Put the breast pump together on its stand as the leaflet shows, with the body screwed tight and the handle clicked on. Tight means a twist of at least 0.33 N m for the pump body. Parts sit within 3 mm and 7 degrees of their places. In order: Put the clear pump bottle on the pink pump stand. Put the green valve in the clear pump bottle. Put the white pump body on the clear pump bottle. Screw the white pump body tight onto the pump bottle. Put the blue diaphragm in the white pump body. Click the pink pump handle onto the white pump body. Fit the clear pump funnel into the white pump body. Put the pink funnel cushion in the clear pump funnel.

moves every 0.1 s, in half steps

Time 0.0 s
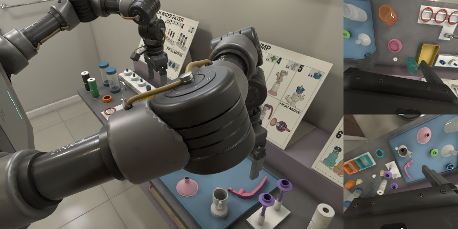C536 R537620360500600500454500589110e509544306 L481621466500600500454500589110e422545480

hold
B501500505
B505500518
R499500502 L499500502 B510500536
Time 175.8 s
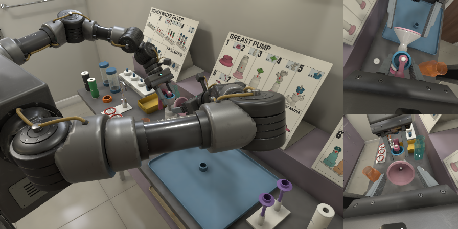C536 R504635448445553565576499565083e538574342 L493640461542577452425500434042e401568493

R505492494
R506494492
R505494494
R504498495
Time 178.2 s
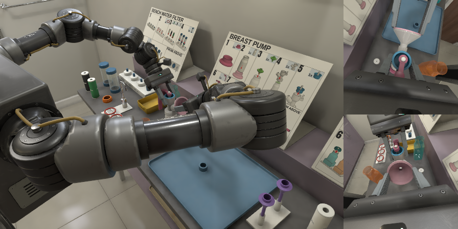C536 R504635448445553565576499565061e538573342 L493640461542577452424500434042e401567493

hold
R495506503
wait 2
R497504500
R500500497
R502498494
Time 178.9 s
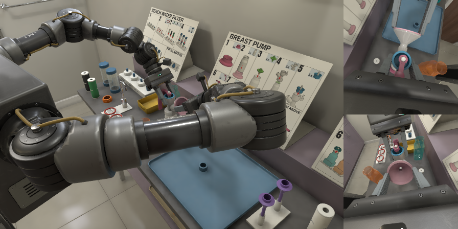C536 R504635448445553565576499565061e538573342 L493640462542577452424500434042e401567493

R504496493
R510490488
R517484480500500500505
R524474471503502503500
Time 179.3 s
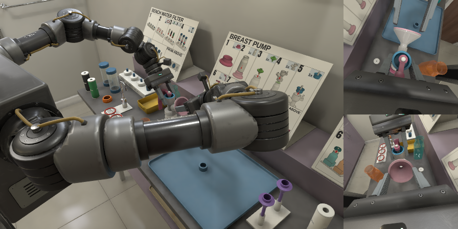C536 R506633446445553565576499565062e539572340 L493640462542577452425500434042e401567493

R529466465505502504519
R535460459506502508500
R537456455509502508516
R538456451511504509500
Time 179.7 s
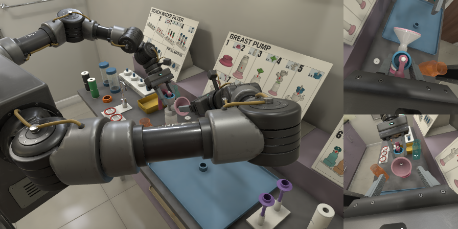C536 R511627439445549567577500564087e539571329 L493640462542577452425500434042e401567493

R535458451511504509511
R533464454511504509500
R529468462509504508504
R522476474508502506500
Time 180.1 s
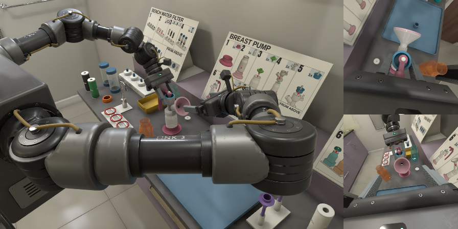C536 R518619429444540573579499561110e539571317 L493640461542577452425500434042e401567493

R516484484
R508492494503500503500
hold
hold
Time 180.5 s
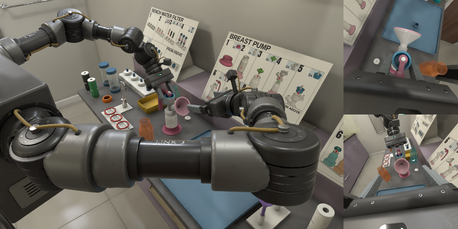C536 R521617427444537574579499561110e539572314 L493640461542577452425500434042e401567493

L500500500500500500524
hold
hold
hold
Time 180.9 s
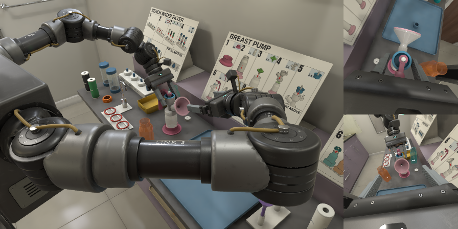C536 R521617427444537574579499561110e539572314 L493640461542577452425500434065e401567493

hold
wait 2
L495490503
L490476509
L483460517
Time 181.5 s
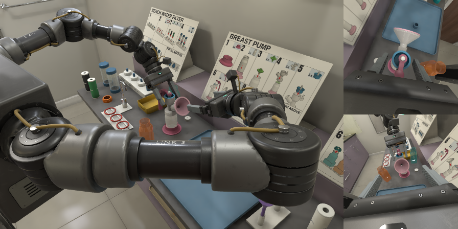C536 R521617427444537574579499561110e539572314 L492638462542577452425500434066e400566494

L478452523498498499504
L473446527497498497500
L469444528495496496517
L467444530495494496500
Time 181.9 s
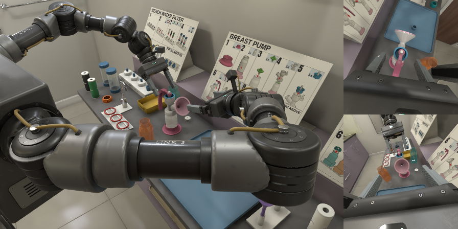C536 R521617427444537574579499561110e539572314 L487628467544575451426500433083e393560497

L466444532495490493513
L463446529494490492500
L460446529491488492510
L464450525491490492500
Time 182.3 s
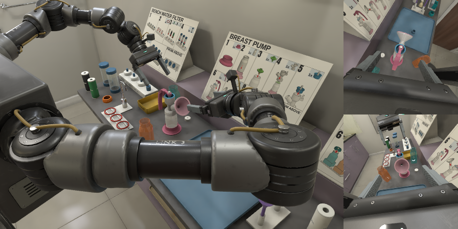C536 R521617427444537574579499561110e539572314 L481618473551571452430501428106e380557502

L468460523492492494504
L479470516495494493500
L487480513497496497500
L495490506498498499500
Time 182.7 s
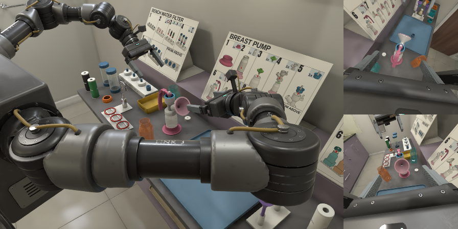C536 R520617427444537574579499561110e539572314 L476611477556567451434500425110e372557505

hold
hold
hold
hold
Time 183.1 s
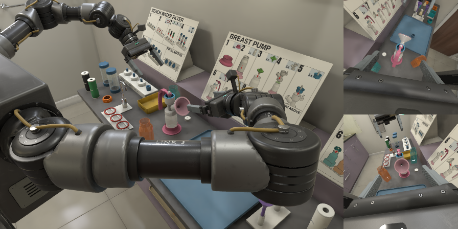C536 R521617427444537574579499561110e539572314 L476611477556567451434500425110e372557505

hold
hold
hold
hold
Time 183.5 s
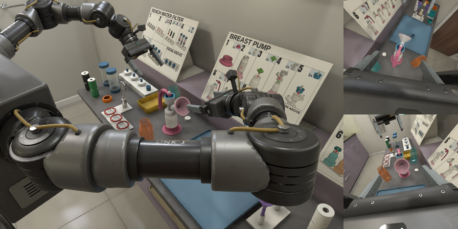C536 R521617427444537574579499561110e539572314 L476611477556567451434500425110e372557505

done
